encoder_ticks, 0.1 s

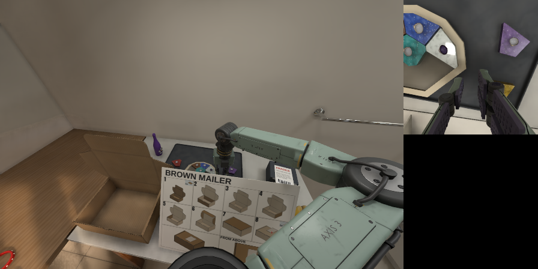R joints 64 105 -97 118 -79 78 45, 656 -41 807, 0 0 -100, 11 -99 0, 22. Torso joints 617. Base. Camera 242 9 1360, 79 8 -61, 11 -99 0
2773,3242,950,3385,1147,2930,2562,22,617,0,0,2048

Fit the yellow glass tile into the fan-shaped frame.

2811,3252,947,3403,1151,2920,2648,22,617,0,0,2048
